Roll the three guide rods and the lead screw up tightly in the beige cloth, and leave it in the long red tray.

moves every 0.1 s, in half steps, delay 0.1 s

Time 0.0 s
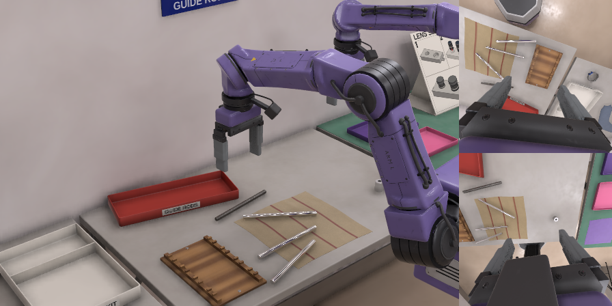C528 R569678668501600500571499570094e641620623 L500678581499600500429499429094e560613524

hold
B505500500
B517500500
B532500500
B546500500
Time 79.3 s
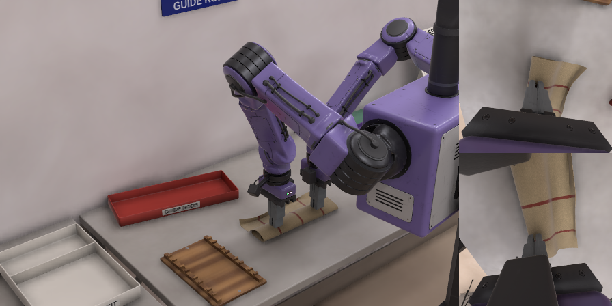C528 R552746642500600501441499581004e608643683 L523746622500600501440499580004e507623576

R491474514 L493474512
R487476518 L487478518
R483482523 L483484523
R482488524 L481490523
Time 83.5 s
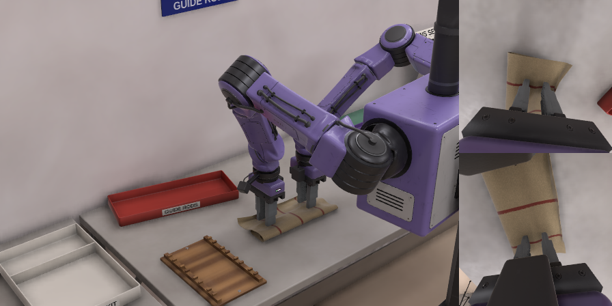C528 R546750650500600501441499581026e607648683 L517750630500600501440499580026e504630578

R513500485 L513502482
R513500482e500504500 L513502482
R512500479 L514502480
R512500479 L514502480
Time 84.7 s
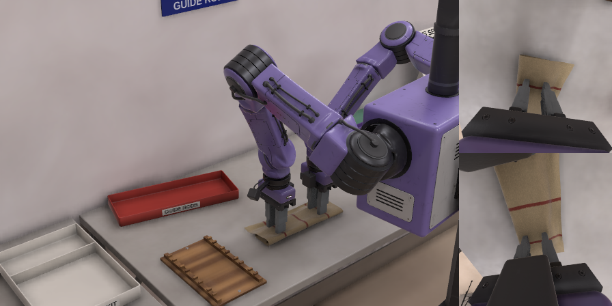C528 R553749641500600501441499581026e607645683 L523750621500600502440499580026e507625578

R509504489 L507504488
L504504493
hold
hold
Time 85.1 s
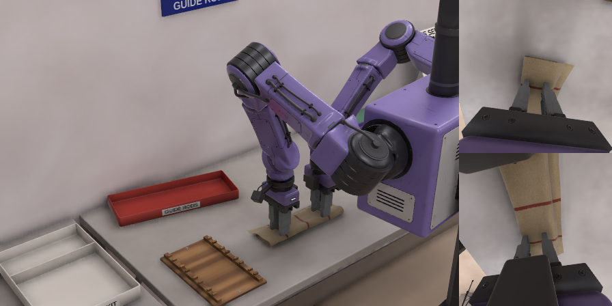C528 R554750639500600501441499581026e607645682 L525750619500600501440499580026e508624578

hold
hold
hold
R500498503 L500498500e494502495
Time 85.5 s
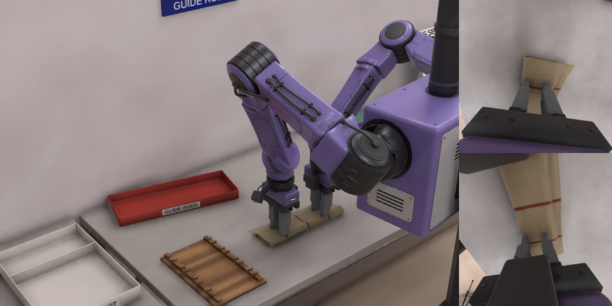C528 R554750639500600501441499581026e607645682 L525750619500600502440499580026e508623578

R502492501500500500497 L502492501500500500497
R499488504 L500488503
R495484506500500500496 L496484507500500500493
R488484514e510496506 L491482514500500500494
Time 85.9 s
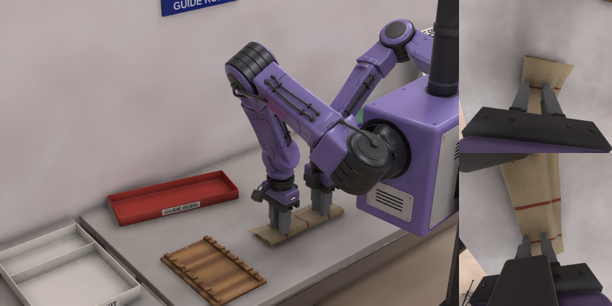C528 R554748640500600501441499581019e607644683 L525749619500600502440499580026e507623577

R482484521500500500496e510498506 L483484523500500500491
R477488530e505506504 L477488530
R473494535500500500495e503506503 L472494536500500500494
R473500535e499512502 L472500536
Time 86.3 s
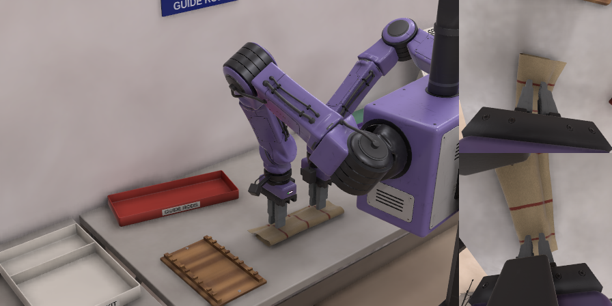C528 R551746644500600501441499581010e609644684 L522746623500600501440499580010e506624576

R473506535 L472506536
R477512530 L476512532
R482518527500500500497 L479518524500500500497
R489522517500500500504 L487522518
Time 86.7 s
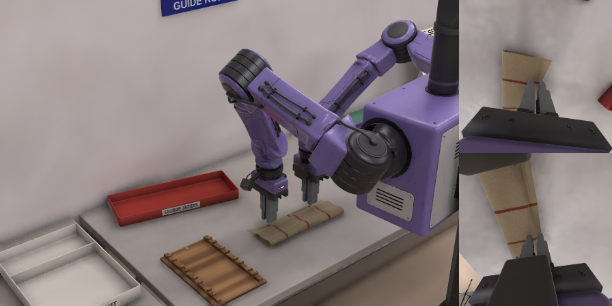C528 R547747649500600501441499581010e609646684 L518747629500600501440499580010e504627577

R494520510 L493522512
R496520505 L498520506
R499520502 L500518503
R499518502 L501516498
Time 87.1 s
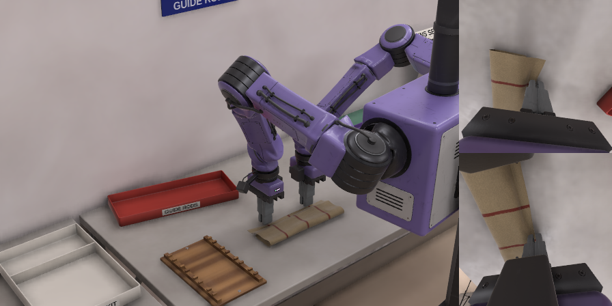C528 R546751651500600501441500581004e607649683 L516751631500600501440499580004e504632579

R499514502 L501514498
R500508500
R500504500 L500506500
R499502502 L499504502
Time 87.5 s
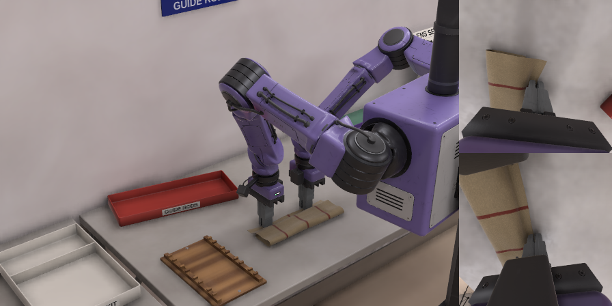C528 R545753651500600501441499581004e607650683 L516753631500600501440499580004e504633580

R496502505 L496504505
R492500509 L492504509
R490500515 L489504517
R486500520e502508501 L485502521
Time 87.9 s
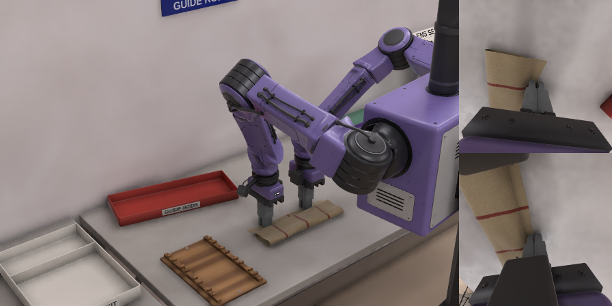C528 R545753652500600501441499581004e607650683 L516753632500600501440499580005e504634580

R482502524e502510501 L482502524
R478502526e502514501 L480502527
R477502530 L477502530
R476502532 L476502532
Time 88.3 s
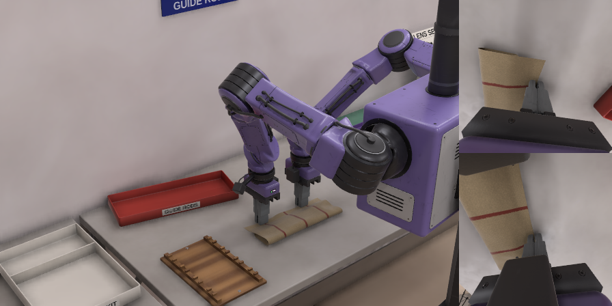C528 R542753656500600501441499581004e607652683 L513753635500600501440499580005e504636580

R476502535 L474504533
R476502535 L474504533
R476502535 L474504533
R476502535 L473504535
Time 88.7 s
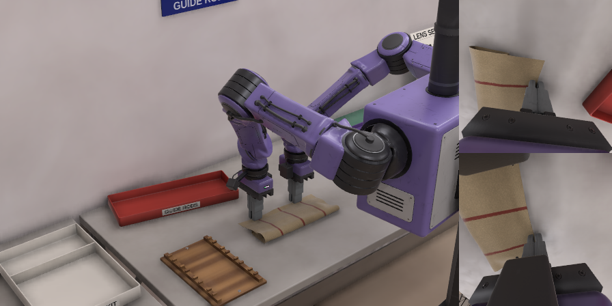C528 R538753662500600501441500581004e606654683 L509753641500600501440499580005e503640582

R477502533 L474504533
R476500532 L474504533
R478500529 L478504529
Re498514499 L483504520
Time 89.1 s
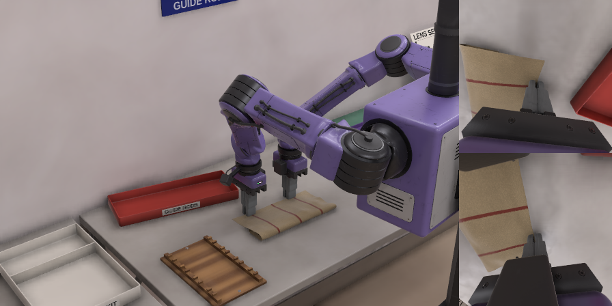C528 R535753667500600501441500581004e605655682 L505753646500600501440499580005e504643583

R491500511
hold
R499502502
hold
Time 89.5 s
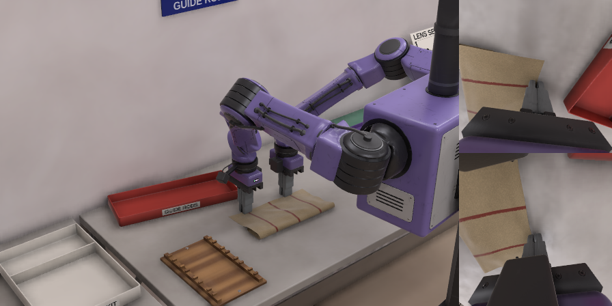C528 R533753669500600501441500581004e604657682 L503753649500600501440499580005e504645584

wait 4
R497502500
hold
hold
hold
R499498502 L499500502
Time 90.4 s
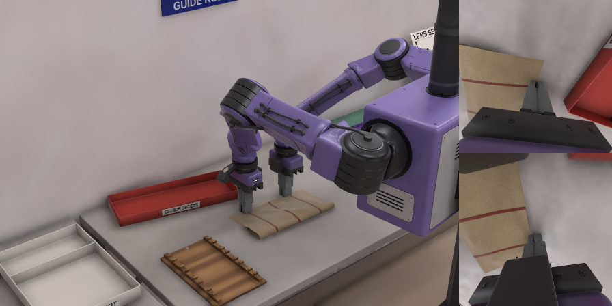C528 R532753669500600501441499581004e604657682 L503753649500600501440499580005e504645584

R499492502 L499494502e495498493
R500486500 L500488500
R503482497 L504484495
R509480489 L510478488
R515478482 L517478480
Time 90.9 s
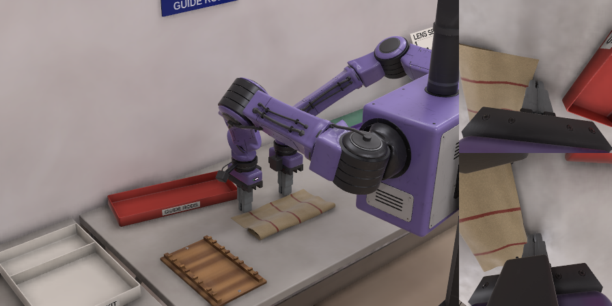C528 R532751669500600501441499581004e605655682 L503752649500600501440499580004e503644583

R519480474 L522478474
R524484468 L524484468
R525490464 L527490465
R527496462 L527496462
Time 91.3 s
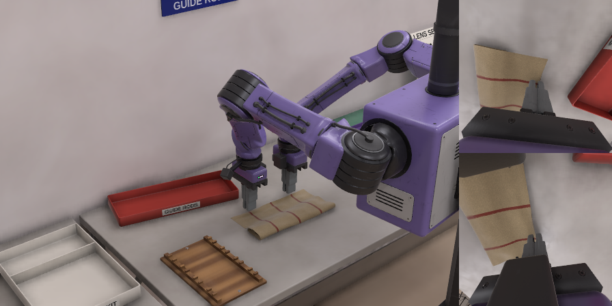C528 R535748665500600501441499581004e606651683 L506748645500600502440499580004e503638581

R524502465 L525504464
R523510470e503502503 L521508468
R518514479 L517514477
R511516483 L511514483
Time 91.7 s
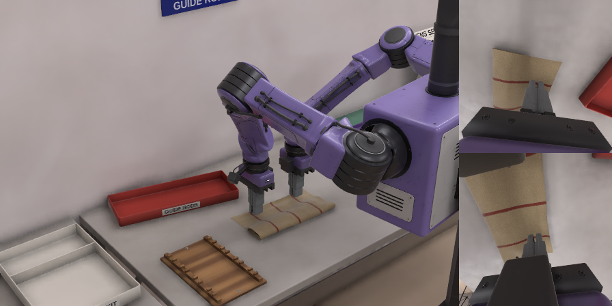C528 R540748659500600501441499581004e607650684 L511748638500600502440499580004e503634579

R508516491 L508516491
R502516494 L505516494e497512500
R501514496 L503516497
R500512497 L501512498
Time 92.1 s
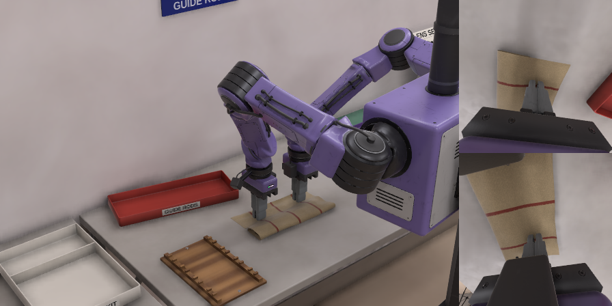C528 R541751657500600501441499581004e607651683 L512751636500600501440499580004e503635579

R503506497 L503506497
R504502495 L504500495
R506496492 L506496492
R508492491 L508492491
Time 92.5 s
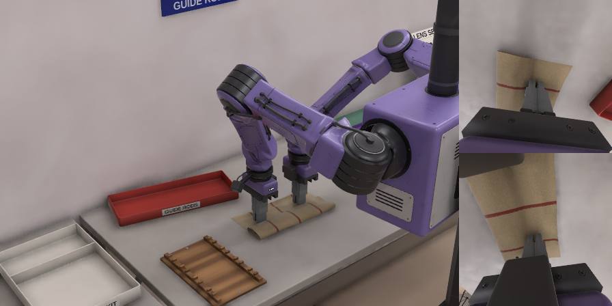C528 R541752656500600501441500581004e607651683 L513752636500600501440499580004e503635579

R508490491 L507492488
R508490491 L506492490
R508492491 L506494490
R508494491 L508494491
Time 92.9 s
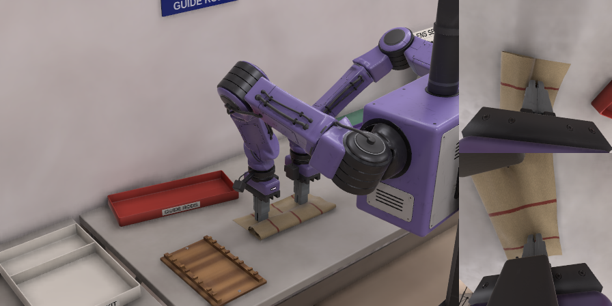C528 R543751655500600501441499581004e607649683 L514751634500600501440499580004e503633579

R508496491 L508496491
R509498489 L508496491
R508498491 L509496489
R508498491 L507498488
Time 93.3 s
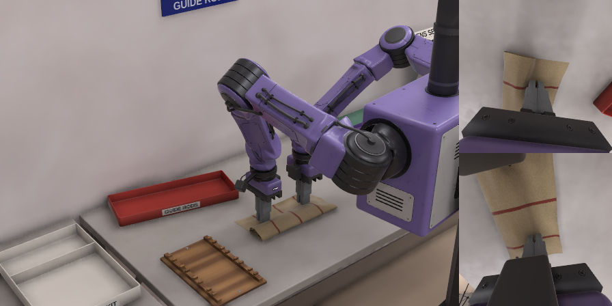C528 R544750653500600501441499581004e608649684 L515750633500600501440499580004e504632578

R508498491 L506498490
R506498492 L506498492
hold
hold
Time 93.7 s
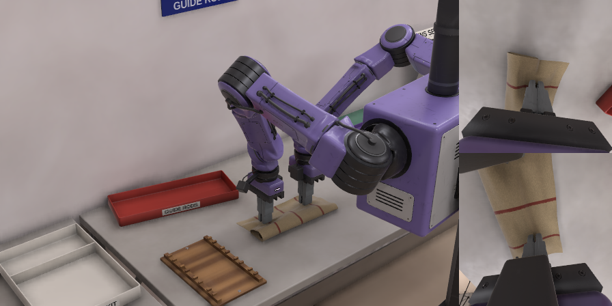C528 R545750652500600501441499581004e608648684 L516750631500600501440499580004e504631578

L500500500
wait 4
R501500498
hold
hold
hold
R500494500 L500494500
R500490500500500500504 L500490500500500500504
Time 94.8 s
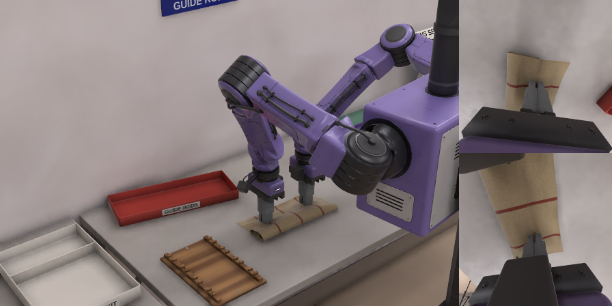C528 R545750652500600501441499581004e608648684 L516750631500600501440499580004e504631578

R497486503 L497486503
R495488509500500500505 L496488507500500500505
R489488517 L490490515
R485492524500500500505e503506503 L488494521500500500505
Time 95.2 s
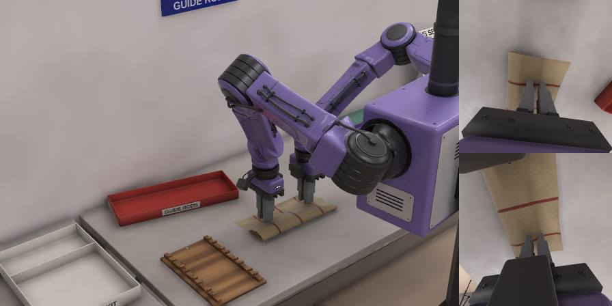C528 R545748652500600501441499581012e608646684 L516747632500600501440499580012e504630577

R482498527e503510503 L481500526
R482506527500500500505e499518502 L480506527500500500505
R482514524 L479512524
R483520520 L483518520
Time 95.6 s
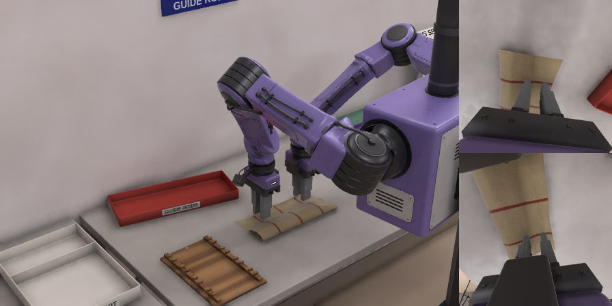C528 R542747656500600501441500581022e609648684 L513747635500600501440499580022e503632578

R488522514 L490520512
R494520508 L496520507
R497518503 L499520504
R500516500502500501505 L502518501500500500505
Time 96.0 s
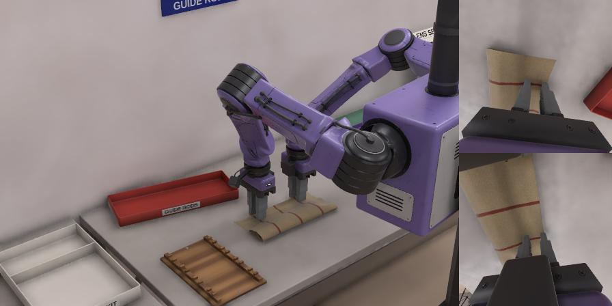C528 R540751659500600501441500581022e607651683 L511751638500600501440499580022e503636580

R500514500 L500514500
R501510498 L498510499500500500497
R500506500500500500497
R500502500500500500493 L498504499500500500497
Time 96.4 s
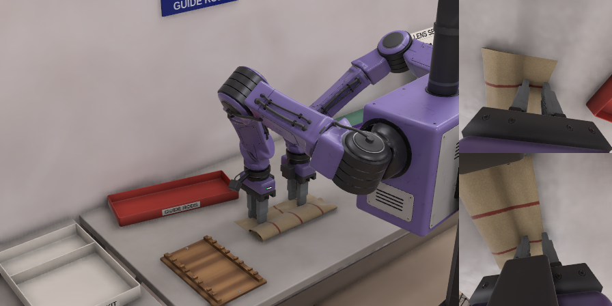C528 R540753659500600501441499581025e606652683 L511753638500600501440499580024e503637581

R501502498 L501504498
R501502498500500500497 L503504497500500500497
R503502497
R503502497500500500497 L504504495500500500496
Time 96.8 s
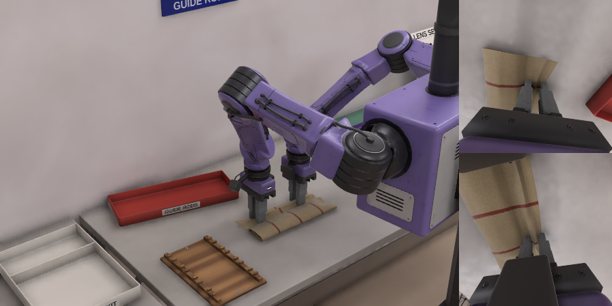C528 R540753659500600501441499581017e606652683 L511753638500600502440499580018e503637581

R504502495 L504504495
R503502497498500499497 L502502494498500499497
R503502497 L502504494
R503502497500500500497 L501504496500500500497
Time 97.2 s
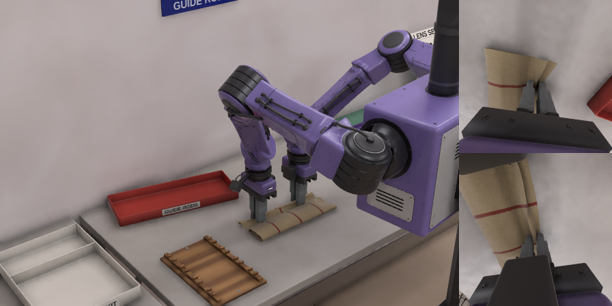C528 R541753658500600501441499581011e606652683 L512753638500600502440498580011e504637581

R504502495 L502504494
R504502495500500500497 L504504493500500500497
R504502495 L505504491
R504502495 L504504493
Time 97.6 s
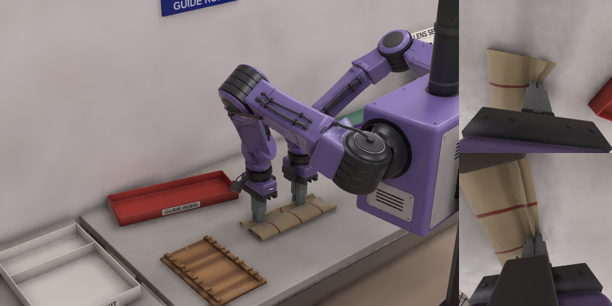C528 R541753658500600501441499581006e607652683 L512753637500600502440498580002e504636580

R504502495 L505504494
R504502495
hold
hold
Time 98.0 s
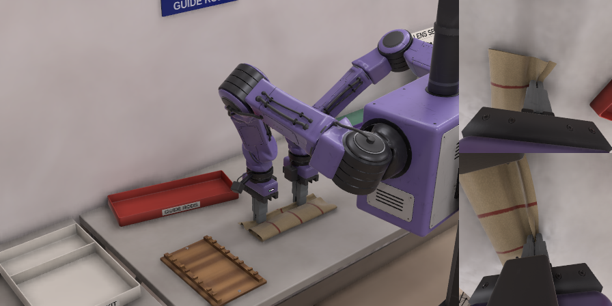C528 R542753657500600501441499581006e607651683 L513753636500600502440498580002e504636580

hold
L501502498
R500496500 L501498498
R500488500 L501490498e495498493
R500476500 L500478500
R502464501e513482506 L500466500
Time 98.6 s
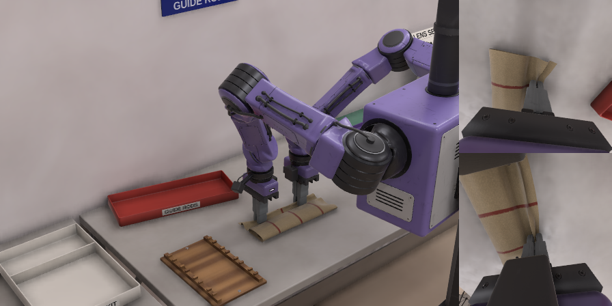C528 R542753657500600501441499581006e607651683 L513753636500600502440499580002e504636580

R504454498e513478506 L503456497
R505448494e516470506 L507446495
R510440488e517460504 L512438486
R515436479e519456503 L517434477
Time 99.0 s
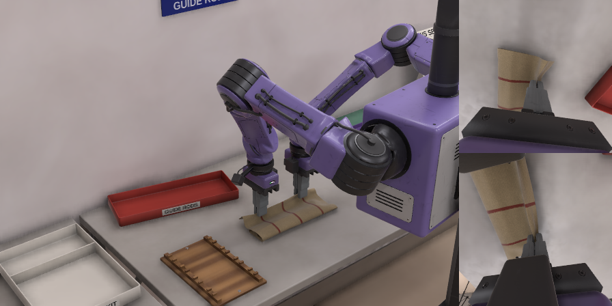C528 R542746657500600501441499581006e609647684 L513746636500600502440499580002e503631577

R523434470e520452501 L521434468
R527434462e518454500 L527434462
R533440457e518454497 L530442458
R534448453e514462496 L536450454
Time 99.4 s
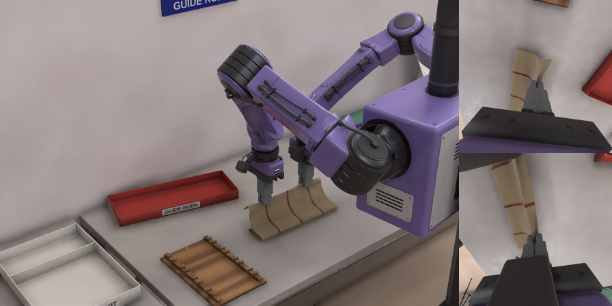C528 R545735652500600501441499581006e612639684 L516735631500600502440498580002e504622571

R536462454 L537462450
R534472453 L537472450
R533484457 L533484452
R531490460 L529492459
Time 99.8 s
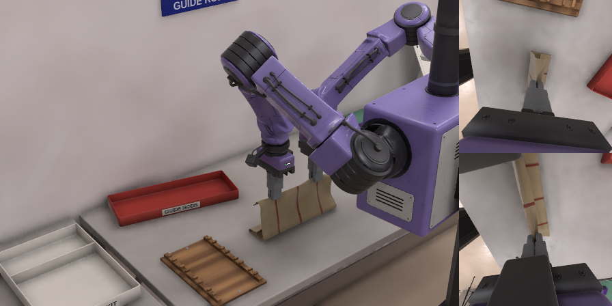C528 R551727644500600501441499581006e615633684 L523727623500600502440498580002e506613565

R523496470 L523498470
R515500479 L515500482
R507500488 L509500489
R504500495
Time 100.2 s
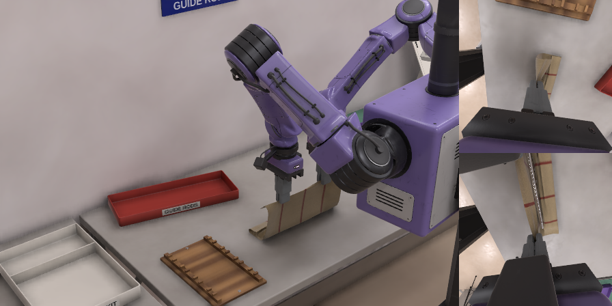C528 R556726638500600501441499581006e615630683 L527726617500600502440499580002e508609563

hold
hold
hold
R495496506e503504503 L496496507
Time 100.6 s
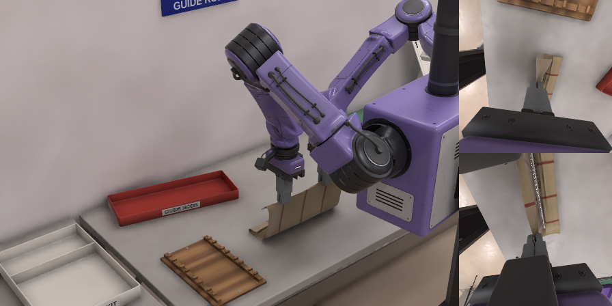C528 R556726638500600501441499581006e615630683 L527726617500600502440499580002e508609563

R488494514e505506504 L490492515
R482492521e505506504 L483492523
R478492526e502508504 L480492527
R476492532 L476494532
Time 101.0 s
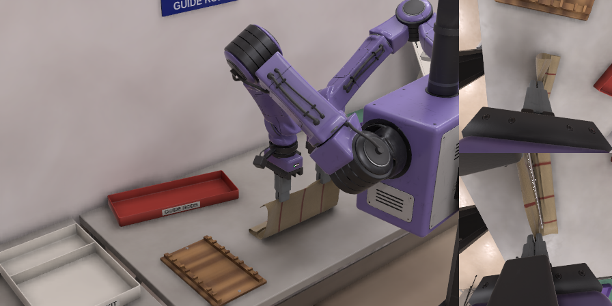C528 R554725640500600501441499581006e615631683 L525725619500600502440499580002e507611563

R473492535 L475494536
R472494536 L472496539e488522511
R471496538 L471496541
R472500536 L469498540
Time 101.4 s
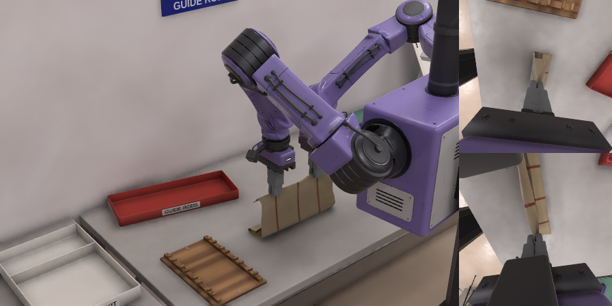C528 R550724646500600501441499581006e615632684 L522724625500600501440499580002e506613565

R472504536 L469502540
R474506533 L472504536
R477508533 L474506533
R481508529e496520505 L480506527
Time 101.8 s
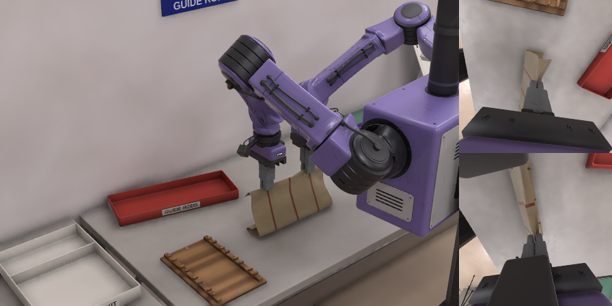C528 R545724652500600501441499581006e614633684 L516725631500600501440499580002e505617567

R486506522e497516503 L486506520
R493504512 L491504511
L496502505
hold
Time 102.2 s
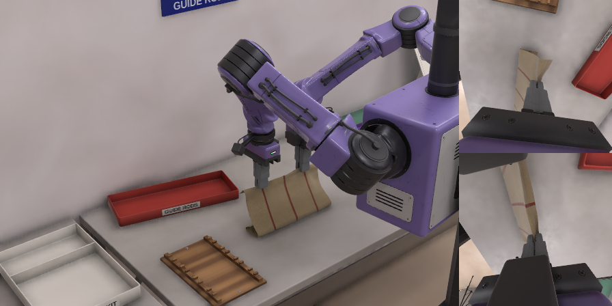C528 R543726656500600501441499581006e614636684 L514726635500600501440499580002e504619569

hold
R494504508 L492504509
R486510517 L485510518
R478520529 L478518529
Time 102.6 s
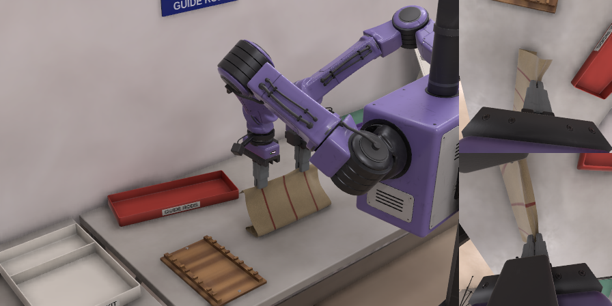C528 R542726656500600501441499581006e613636684 L513726636500600502440499580002e504620570

R473528535 L473524535
R472536536 L472534536
R472542536 L472542536
R473550535e480546499 L476552535
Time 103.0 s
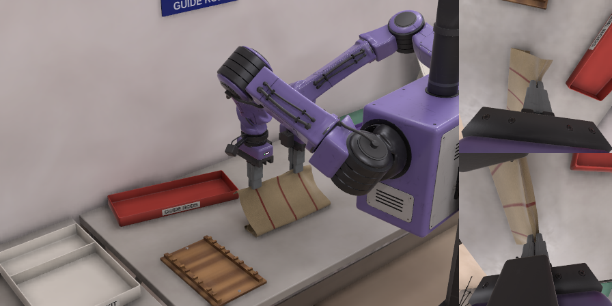C528 R538731662500600501441500581006e610641684 L508730642500600501440499580002e504627575

R477556533 L480558530
R482560524 L484562526
R487560518 L487562518e498554521
R491556511 L493558512
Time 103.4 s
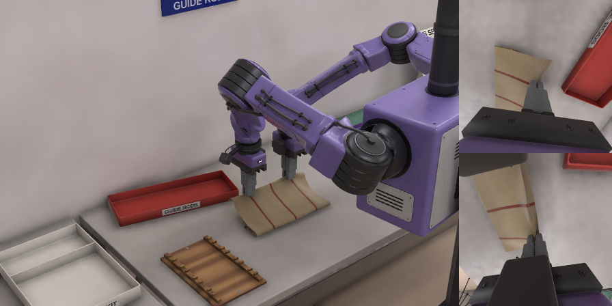C528 R534740667500600501441500581006e607649683 L505741647500600501440499580002e504636580

R495550506 L496552507
R499540502 L497542503
R500532500 L499532502
R501524498 L499524502
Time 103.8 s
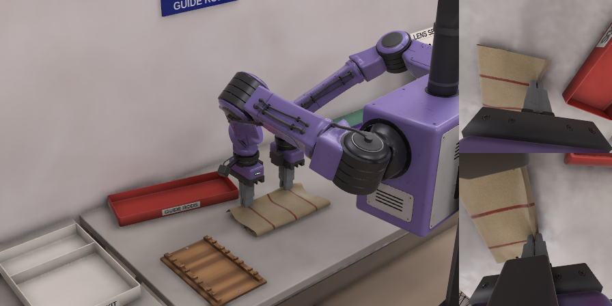C528 R533748668500600501441499581006e605652682 L504749648500600501440499580002e504641582

R501520498 L500520500
R500514500 L500514500
R500510500500500500514 L500506500500500500507
R497506503500500500503 L497502503
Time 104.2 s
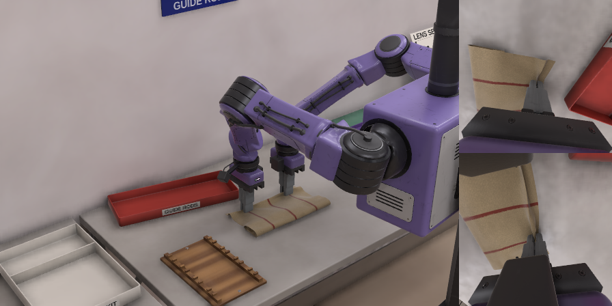C528 R533752668500600501441499581006e604655682 L504752648500600502440499580002e504644583

R498502506 L496500505500500500508
R495500509500500500504 L495502506
R494498508500500500510 L494502508
R494500508
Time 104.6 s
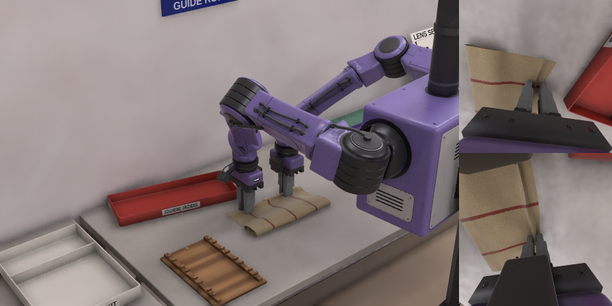C528 R533753669500600501441499581018e604655682 L503753649500600501440499580016e504645584

R496498505 L495498506
R497494503 L497492503
R500486500e506496505 L500484503500500500505
R500476500e507492504 L502476501
